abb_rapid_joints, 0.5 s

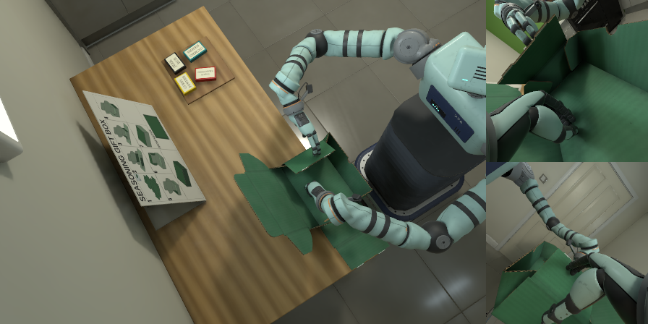R joints 63 60 -21 96 141 -86 -17, 533 -155 990, 3 39 -92, 10 91 39, 76, tips 13 -4 105, 18 85 105, 4 83 105. L joints 86 28 -45 70 114 -91 -8, 594 -22 895, 0 1 -100, -8 100 1, 5, tips 12 -31 104, 18 -48 105, 3 -49 105. Torso joints 152. Base. Camera 869 200 2190, -10 -33 -94, -86 51 -9
T_ROB_R: MoveAbsJ [63.1,59.8,-21.2,96.3,141.1,-85.9,-16.8], vmax, fine, tool0;
T_ROB_R: g_MoveTo 75.9;
T_ROB_R: Set_thumb [12.6,-4.3,104.9];
T_ROB_R: Set_index [17.9,85.0,105.2];
T_ROB_R: Set_middle [3.8,83.3,104.8];
T_ROB_L: MoveAbsJ [85.6,28.5,-44.8,69.5,114.1,-90.5,-8.0], vmax, fine, tool0;
T_ROB_L: g_MoveTo 5.1;
T_ROB_L: Set_thumb [12.4,-30.8,104.3];
T_ROB_L: Set_index [18.2,-47.9,105.2];
T_ROB_L: Set_middle [3.4,-49.0,105.4];
Set_torso [151.9];
Set_base [0.0,0.0,0.0];

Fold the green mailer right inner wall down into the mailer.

T_ROB_R: MoveAbsJ [67.3,58.4,-25.6,94.4,139.8,-89.3,-15.3], vmax, fine, tool0;
T_ROB_R: g_MoveTo 74.8;
T_ROB_R: Set_thumb [12.7,-3.5,104.8];
T_ROB_R: Set_index [17.8,82.9,105.3];
T_ROB_R: Set_middle [3.8,83.1,104.8];
T_ROB_L: MoveAbsJ [84.8,28.3,-45.0,69.1,113.6,-90.3,-8.9], vmax, fine, tool0;
T_ROB_L: g_MoveTo 17.0;
T_ROB_L: Set_thumb [10.8,-21.3,106.0];
T_ROB_L: Set_index [18.8,-52.5,106.4];
T_ROB_L: Set_middle [3.4,-49.0,106.3];
Set_torso [151.0];
